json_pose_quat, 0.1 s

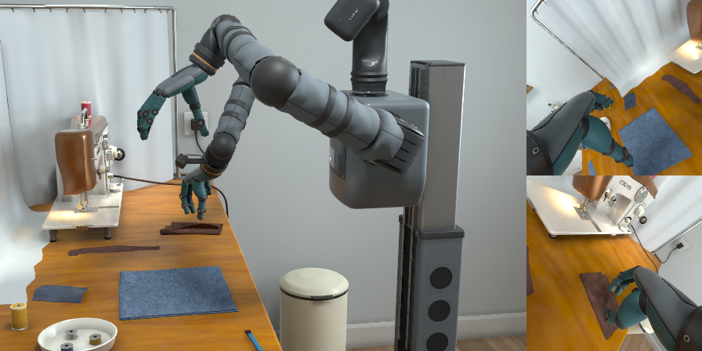R 392 -344 60, 1 -8 -100, 45 -89 8, 35, tips 15 22 124, 24 71 125, 6 72 125, -10 40 66, -21 39 59. L 450 -1 323, 0 0 -100, -100 0 0, 96, tips 15 12 123, 21 -106 124, 4 -106 125, -13 -107 122, -28 -104 102. Camera 500 1366 545, -16 -96 -22, -99 16 0
{"right": {"position": [0.392, -0.344, 0.060], "rotation": [0.042, 0.973, 0.229, -0.005], "gripper": 0.035, "thumb": [0.015, 0.022, 0.124], "index": [0.024, 0.071, 0.125], "middle": [0.006, 0.072, 0.125], "ring": [-0.010, 0.040, 0.066], "little": [-0.021, 0.039, 0.059]}, "left": {"position": [0.450, -0.001, 0.323], "rotation": [0.001, 0.707, -0.707, -0.002], "gripper": 0.096, "thumb": [0.015, 0.012, 0.123], "index": [0.021, -0.106, 0.124], "middle": [0.004, -0.106, 0.125], "ring": [-0.013, -0.107, 0.122], "little": [-0.028, -0.104, 0.102]}}

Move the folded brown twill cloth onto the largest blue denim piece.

{"right": {"position": [0.392, -0.358, 0.063], "rotation": [0.032, 0.936, 0.349, -0.001], "gripper": 0.034, "index": [0.024, 0.072, 0.125], "ring": [-0.010, 0.040, 0.065]}, "left": {"rotation": [0.000, 0.707, -0.707, -0.001]}}
